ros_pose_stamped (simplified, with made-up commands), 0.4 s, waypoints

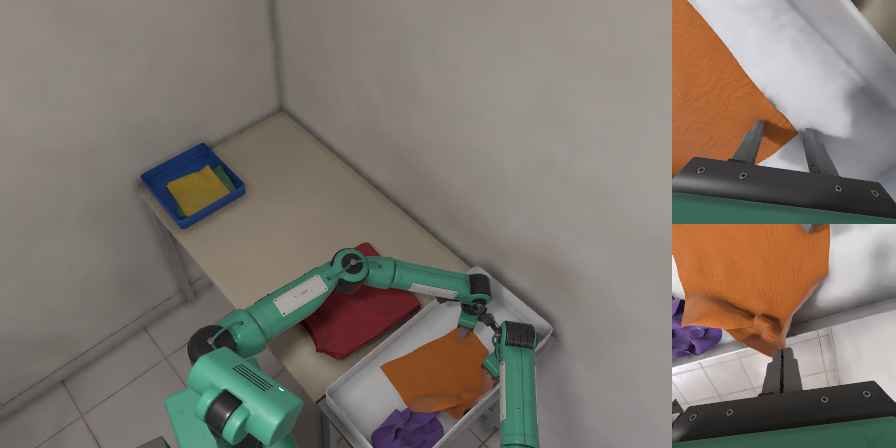R 709 -43 164, 0 0 -100, 99 12 0, 1. L 782 156 22, -1 -1 -100, 74 67 -1, 50. Base. Camera 72 -361 1543, 29 54 -79, 88 -47 0
right_pose: {position: {x: 0.7092, y: -0.0433, z: 0.1642}, orientation: {x: -0.662, y: -0.749, z: -0.001, w: 0.001}}
right_gripper: {position: 0.0012}
left_pose: {position: {x: 0.7824, y: 0.1558, z: 0.0222}, orientation: {x: -0.405, y: -0.914, z: 0.007, w: 0.001}}
left_gripper: {position: 0.0501}
base: {forward: 0.0000, left: 0.0000, turn_left: 0.000}

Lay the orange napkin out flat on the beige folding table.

right_pose: {position: {x: 0.7090, y: -0.0432, z: 0.1644}, orientation: {x: -0.663, y: -0.749, z: -0.001, w: 0.001}}
right_gripper: {position: 0.0000}
left_pose: {position: {x: 0.7836, y: 0.1558, z: 0.0151}, orientation: {x: -0.405, y: -0.914, z: 0.008, w: 0.002}}
